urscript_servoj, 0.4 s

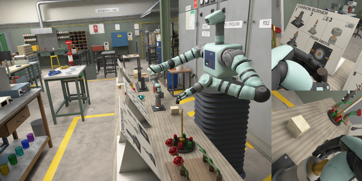R joints 64 28 -55 74 114 -80 -27, 488 1 124, 1 -1 -100, -12 99 -1, 52, tips 13 7 104, 20 71 105, 5 71 105. L joints -9 59 -5 141 29 -78 149, 411 329 200, 69 -42 -58, -52 -85 0, 12, tips 12 -26 104, 19 -50 105, 4 -50 105. Torso joints 342. Base. Camera 716 1447 629, -3 -95 -30, -100 6 -8
servoj([1.1114, 0.4836, -0.9616, 1.2988, 1.9927, -1.4003, -0.4701]) # right
rq_move(90) # right
set_thumb([0.013, 0.007, 0.104]) # right
set_index([0.020, 0.071, 0.105]) # right
set_middle([0.005, 0.071, 0.105]) # right
servoj([-0.1508, 1.0380, -0.0910, 2.4559, 0.4993, -1.3694, 2.5971]) # left
rq_move(218) # left
set_thumb([0.012, -0.026, 0.104]) # left
set_index([0.019, -0.050, 0.105]) # left
set_middle([0.004, -0.050, 0.105]) # left
set_torso([0.342])
set_base([0.000, 0.000, 0.0000])

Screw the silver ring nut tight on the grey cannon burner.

servoj([1.2478, 0.2818, -0.9501, 0.8557, 2.3715, -1.9133, -0.9839]) # right
rq_move(133) # right
set_thumb([0.013, 0.011, 0.105]) # right
set_index([0.020, 0.063, 0.105]) # right
set_middle([0.005, 0.063, 0.105]) # right
servoj([-0.1529, 1.0381, -0.0895, 2.4595, 0.4995, -1.3710, 2.5981]) # left
rq_move(255) # left
set_thumb([0.012, -0.040, 0.100]) # left
set_index([0.018, -0.043, 0.102]) # left
set_middle([0.004, -0.042, 0.101]) # left
set_base([0.000, 0.000, 0.0001])
